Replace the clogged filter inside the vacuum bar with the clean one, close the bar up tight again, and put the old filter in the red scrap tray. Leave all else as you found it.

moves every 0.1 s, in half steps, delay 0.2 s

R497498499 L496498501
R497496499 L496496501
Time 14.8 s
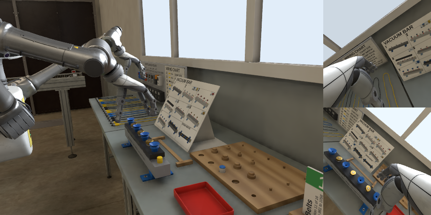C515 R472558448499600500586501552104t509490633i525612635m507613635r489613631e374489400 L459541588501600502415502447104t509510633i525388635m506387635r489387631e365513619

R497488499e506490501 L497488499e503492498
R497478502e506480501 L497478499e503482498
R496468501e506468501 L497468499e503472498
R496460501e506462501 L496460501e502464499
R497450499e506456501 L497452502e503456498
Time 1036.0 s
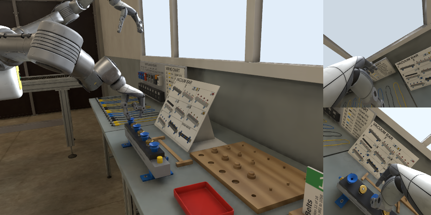C515 R465573501499600500587501549022t514524634i517577635m507547580r490544571e435501400 L459479588501600502415502447104t509510633i525388635m506387635r489387631e365449619

R488514528502488499500
R491518516
R495520506
R498520501
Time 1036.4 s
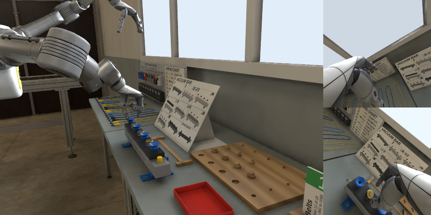C515 R463576506500600500583500557022t514524634i517577635m507547580r490544571e438505404 L459479588501600502415502447104t509510633i525388635m506387635r489387631e365449619

R498518501
R497512499
R497506499
hold
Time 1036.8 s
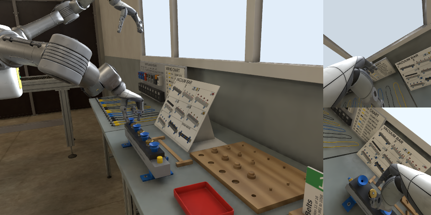C515 R463580506499600500583500556022t514524634i517577635m507547580r490544571e438508404 L459479588501600502415502447104t509510633i525388635m506387635r489387631e365449619

hold
hold
R497502502
R497506502
R496512501
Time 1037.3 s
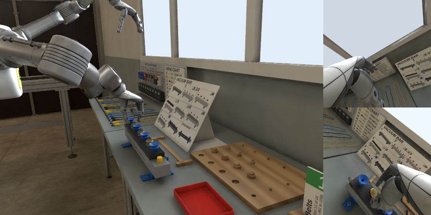C515 R463580506500600500583500556022t514524634i517577635m507547580r490544571e438508404 L459479588501600502415502447104t509510633i525388635m506387635r489387631e365449619

R496514498
R496512498
R497508499
hold
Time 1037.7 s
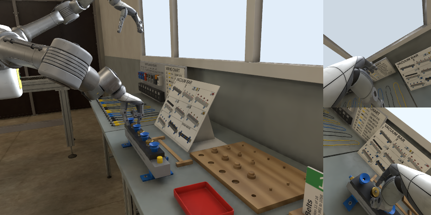C515 R463583506499600500583500556022t514524634i517577635m507547580r490544571e437510404 L459479588501600502415502447104t509510633i525388635m506387635r489387631e365449619

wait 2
Rt501503500i500497500
R497500502t501504500i500495500
Rt501504500
Rt501504500i500495500
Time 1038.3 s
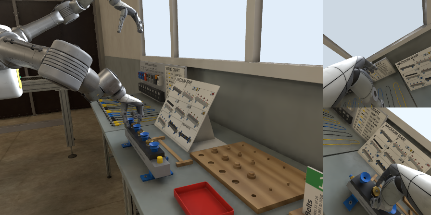C515 R463584506500600500583500556020t515526634i517576635m507547580r490544571e437511404 L459479588501600502415502447104t509510633i525388635m506387635r489387631e365449619

Ri500495500
Rt501503500i500497500
R497498499t501503500i500500499
Rt501504500
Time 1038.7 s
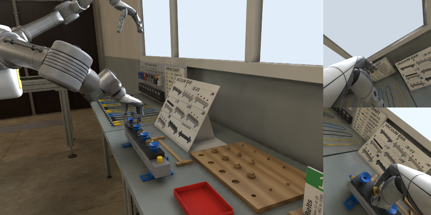C515 R463584507500600500583500556013t515530634i517572636m507547580r490544571e437511404 L459479588501600502415502447104t509510633i525388635m506387635r489387631e365449619

Rt500507498i501488497m500500499r500500499
Rt501516495i503478494m500500496r500500497
Rt502524491i504470490
Rt502524491m500500497r500500497
Rt502525491i505473490m500500497r500500497
Rt502525491m500500497r500500497
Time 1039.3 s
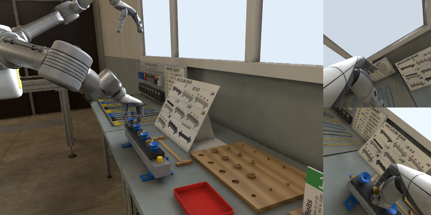C515 R463584507500600500583500556010t516532634i516569635m507547577r490544569e437511404 L459479588501600502415502447104t509510633i525388635m506387635r489387631e365449619

Rt502524491m500500497r499500497
Rt502524491m500500497r499500497
Rt502524491m500500497r500501497
Rt502524491m500500497r500501497
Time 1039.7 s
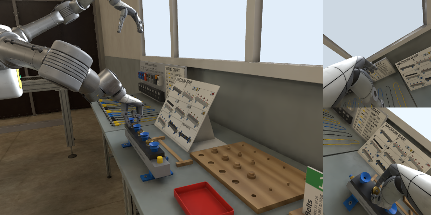C515 R463584506500600500583500556010t516533634i518570636m507547573r489544565e437511404 L459479588501600502415502447104t509510633i525388635m506387635r489387631e365449619

Rt502524491m500500497
Rt502524491m500501497r500501498
Rt502524491
Rt502524491r500501499
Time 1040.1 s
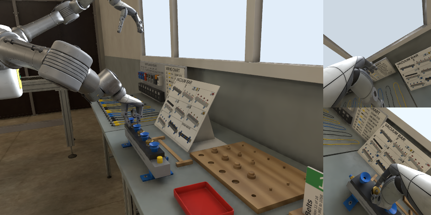C515 R463584506500600500583500556010t516533633i518570636m507547569r489545562e437511404 L459479588501600502415502447104t509510633i525388635m506387635r489387631e365449619

Rt502524491
Rt502524491
Rt502524491
R496496501498502501500t502524491
R496496501498506501500t502524491
R496498501500508500500t502524491
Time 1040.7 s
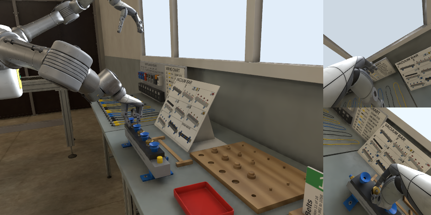C515 R463584506499600500583500556010t516533633i518570636m507548568r489546560e437511404 L459479588501600502415502447104t509510633i525388635m506387635r489387631e365449619

R496498501500508500500t502524491
R496498501500510500500t502524491
R496498501500510500500t502524491e508502509
R496496501500510500500t502524491
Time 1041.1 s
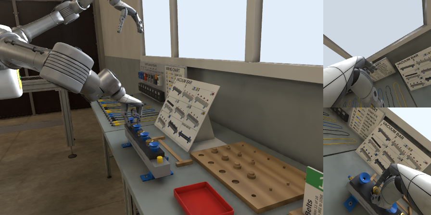C515 R463584506499600500586500551010t516533633i518570636m507548568r489546560e438513405 L459479588501600502415502447104t509510633i525388635m506387635r489387631e365449619

R496496501498510501500t503524491
R496496501498508501500t503524491
Rt503524491
R494498499500502500500t503524491
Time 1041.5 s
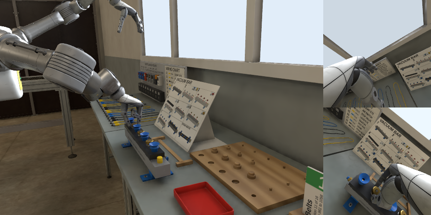C515 R463584506499600500589501545010t516533633i518570636m507548568r489546560e439513406 L460479588501600502415502447104t509510633i525388635m506387635r489387631e365450619

Rt503524491
Rt503524491
R496498501500504500500t503524492
R496498501500506500500t503524492
R496498501500510500500t503524491
R496498501500510500500t504524491
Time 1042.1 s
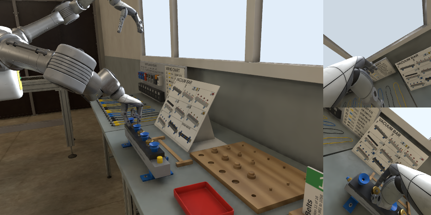C515 R463584506499600501590500544010t516533634i518570636m507548568r489546560e439514407 L459479588501600502415502447104t509510633i525388635m506387635r489387631e365450619

R496498501500510500500t504524491
R496498501498512501500
R497498499498512501500
R496498498499512498500
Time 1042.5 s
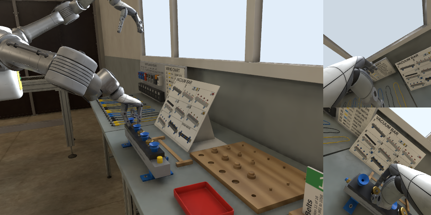C515 R463584507499600501592500538010t516533633i518570636m507548568r489546560e439516408 L459479588501600502415502447104t509510633i525388635m506387635r489387631e365450619

hold
R498498497500504500500
hold
hold
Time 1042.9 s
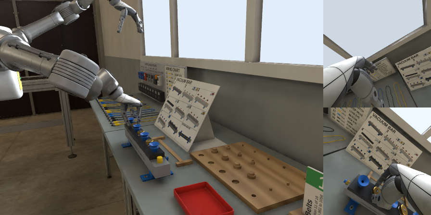C515 R463584507500600501595500532009t516534633i518570636m507548568r489546560e440517409 L459479588501600502415502447104t509510633i525388635m506387635r489387631e365450619

hold
R498500497497506499500
R498500497497510499500
R498500497500510500500
R498498497500510500500
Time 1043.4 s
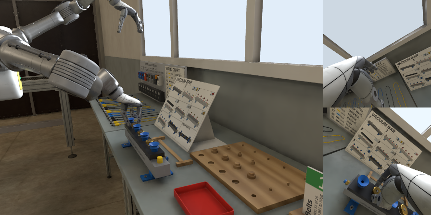C515 R463584507499600500595500530009t516534633i518570636m507548568r489546560e440518410 L459479588501600502415502447104t509510633i525388635m506387635r489387631e365450619

R497498495500510500500
R498498497498510501500
R498498497498512501500
R498498494497512499500
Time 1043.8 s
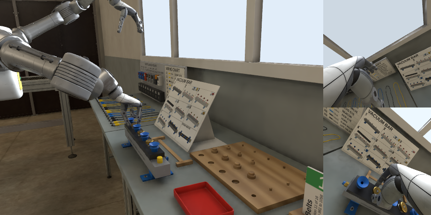C515 R463584507499600501597500524009t516534633i519570636m507548568r489546560e441519411 L459479588501600502415502447104t509510633i525388635m506387635r489387631e365450619

hold
hold
R498500494500502500500
hold
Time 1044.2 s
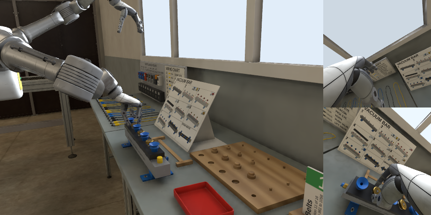C515 R463584507499600500598501519009t516534633i519569636m507548568r489546560e441520412 L459479588501600502415502447104t509510633i525388635m506387635r489387631e365450619

hold
R498498494498506501500
R498498494498510501500
R498498494499510498500
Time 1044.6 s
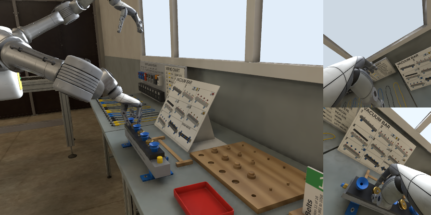C515 R463584507499600501598501518009t516534633i519569636m507548568r489546560e441521412 L459479588501600502415502447104t509510633i525388635m506387635r489387631e365450619

R497498495499510498500t506523492
R498498494497512499500t506523492
R498500494498512501500t506522492i502473489
R498500494500512500500t506522492
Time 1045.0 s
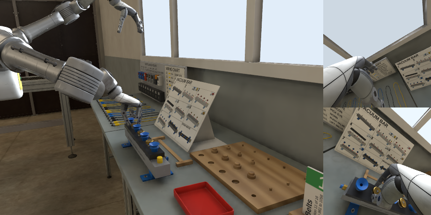C515 R463584507500600501599500512009t516534633i519569636m507548568r489546560e442522414 L459479588501600502415502447104t509510633i525388635m506387635r489387631e365450619

R498498494500512500500t506523492
Rt507523492
Rt507523492
Rt507523492
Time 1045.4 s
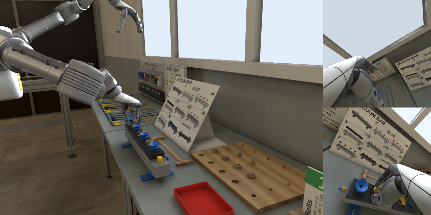C515 R463584507499600502600501505009t516534633i519569636m507548568r489546560e442524415 L459479588501600502415502447104t509510633i525388635m506387635r489387631e365450619

Rt507523492
R497498499500500500500t507523492
Rt507523492
Rt507523492
Rt507523492
R497498499500500500500t507523492
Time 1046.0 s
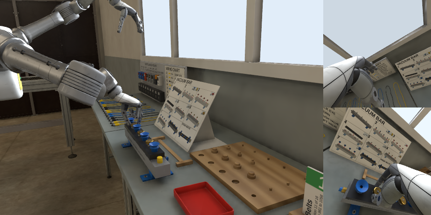C515 R463584508499600502600501506008t516534633i519569635m507548568r489546560e442524416 L459479588501600502415502447104t509510633i525388635m506387635r489387631e365450619

Rt507523492
Rt508523492
Rt507521492
Rt507521492
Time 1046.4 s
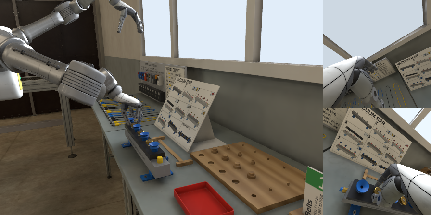C515 R463584508499600502600501506007t516535633i518568635m507548568r489546560e442524416 L459479588501600502415502447104t509510633i525388635m506387635r489387631e365450619

Rt506516495i502481493
Rt502505499i500493498
Rt500499500i500501500
hold
R498498497t500499500
Ri500500499
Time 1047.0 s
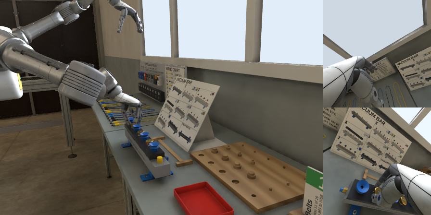C515 R463584508499600502600501506009t516534633i518570636m507548568r489546560e442524416 L459479588501600502415502447104t509510633i525388635m506387635r489387631e365450619

Rt500498500i500502500
Rt499493500i500506500m500499504r500499503
Rt499491500i499507500m500498507r500498506
Rm500498508r500497507
Rt499497501i498501500m500500507r500499506
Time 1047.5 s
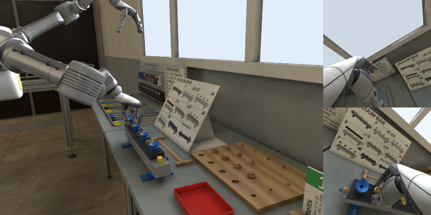C515 R463584508499600502600501506016t515529633i518574635m507548570r489545562e442524416 L459479588501600502415502447104t509510633i525388635m506387635r489387631e365450619

Ri499499500m500501505r500500505
hold
Rm500500502r500500502
hold
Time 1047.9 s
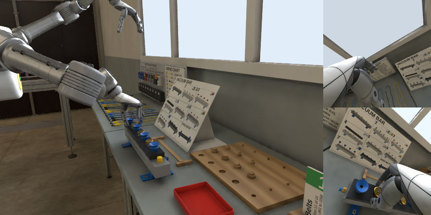C515 R463584508499600502600501506022t514524634i516577635m507547579r489544570e442524416 L459479588501600502415502447104t509510633i525388635m506387635r489387631e365450619

R497496499
R498490497499502498500
R497482492497504499500
R498466494497500499500
R500454493497494499500
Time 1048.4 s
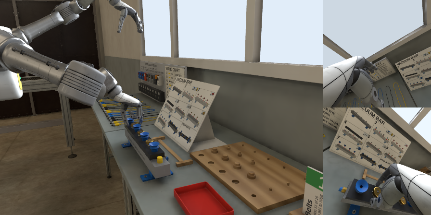C515 R463583507499600501600500505021t514524634i516577635m507547580r489544571e442523416 L459479588501600502415502447104t509510633i525388635m506387635r489387631e365450619

R505450482500488500500
R511454463500484500500
R519472436500480500500
R526488419500476500500
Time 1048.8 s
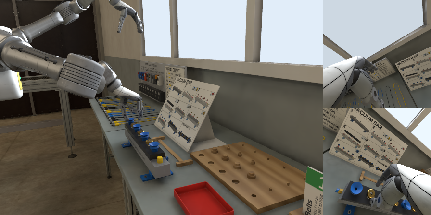C515 R464575504499600501599501510021t514524634i516577635m507547580r489544571e441514410 L459479588501600502415502447104t509510633i525388635m506387635r489387631e365450619

R531498408500474500500
R533498404500472500500
R535498403502472499500
R535498403503474501500
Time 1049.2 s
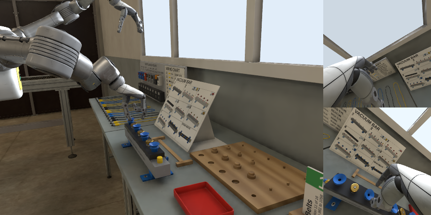C515 R470572488499600500596501527021t514524634i516577635m507547580r489544571e428495393 L459479587501600502415502447104t509510633i525388635m506387635r489387631e365450619

R535500406501478502500
R532500410500482500500
R531500418500486500500
R528504427500490500500
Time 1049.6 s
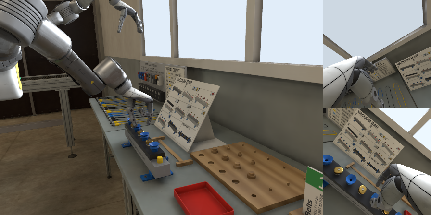C515 R477573468499600500590501544021t514524634i516577635m507547580r489544571e417477387 L459479588501600502415502447104t509510633i525388635m506387635r489387631e365450619

R516520450
R505534472
R499534491
R497522499
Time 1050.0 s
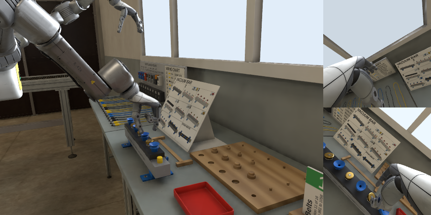C515 R483575456499600500587501549021t514524634i516577635m507547580r489544571e415474386 L459479588501600502415502447104t509510633i525388635m506387635r489387631e365450619

R497510502
hold
hold
R496502501
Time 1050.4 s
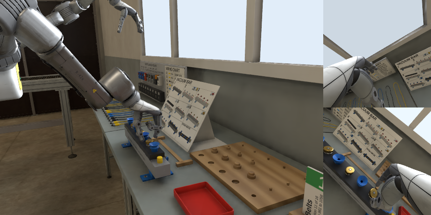C515 R483580455499600500587501549021t514524634i516577635m507547580r489544571e416476386 L459479588501600502415502447104t509510633i525388635m506387635r489387631e365450619

R496506501
R494512499
R494516499
R496514501
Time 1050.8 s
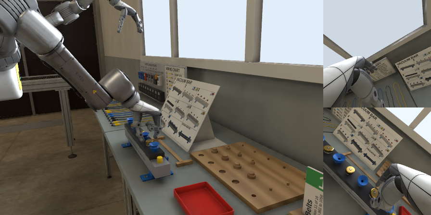C515 R483581455499600500587501549021t514524634i516577635m507547580r489544571e416478386 L459479588501600502415502447104t509510633i525388635m506387635r489387631e365450619

R497510499
hold
hold
hold
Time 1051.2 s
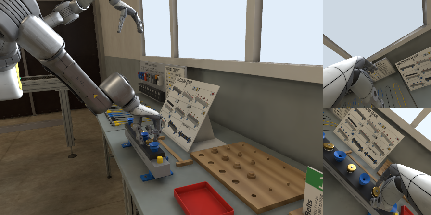C515 R482584455499600500587501549021t514524634i516577635m507547580r489544571e417480386 L459479588501600502415502447104t509510633i525388635m506387635r489387631e365450619

Rt501504500i500497500
Rt501506500i500495500
hold
Rt501505500i500495500
Rt501504500i499500500
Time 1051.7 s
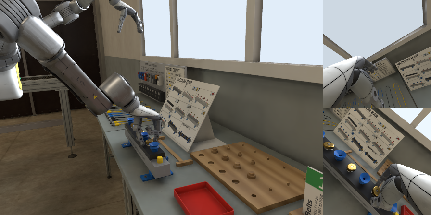C515 R482584455499600500587501549016t515529634i516574635m507547580r489544571e417480386 L459479588501600502415502447104t509510633i525388635m506387635r489387631e365450619

Rt501504500i500501500
Rt500504499i500494499
Rt501513496i502484496m500500498r500500498
Rt501515495i502483495m500500496r500500497
Rt501514496r500500497
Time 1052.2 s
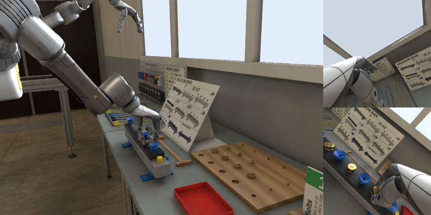C515 R482584455499600500587501549010t516533634i516572636m507547579r489544571e417480386 L459479588501600502415502447104t509510633i525388635m506387635r489387631e365450619

Rt501515495i502484495m500500497r500500497
Rt501516495m500500497r500500497
Rt501517495i503483495m500500497r500500497
Rt501517495m500500497r500501497
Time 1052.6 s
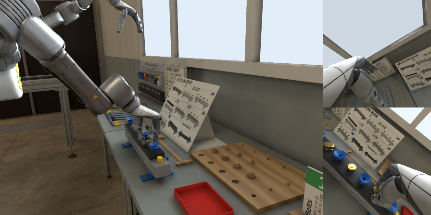C515 R482584455499600500587501549010t516533634i516571635m507547575r489544567e417480386 L459479588501600502415502447104t509510633i525388635m506387635r489387631e365450619

Rt501517495i503482495m500500497r500501497
Rt501518494m500500497r500501497
Rt501518494m500500497r500501497
Rt501518494i502481494m500501497
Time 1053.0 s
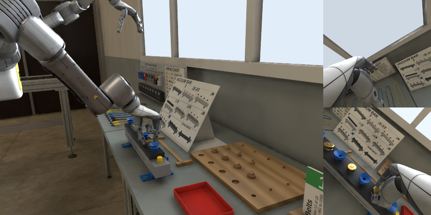C515 R482584455499600500587501549010t516533634i517571635m507547571r489545563e417480386 L459479588501600502415502447104t509510633i525388635m506387635r489387631e365450619

Rt501518494r500501499
Rt501518494m500501499r500501499
Rt501518494i503481494
Rt501518494i503480494
Rt501519494
Rt501519494i503479494
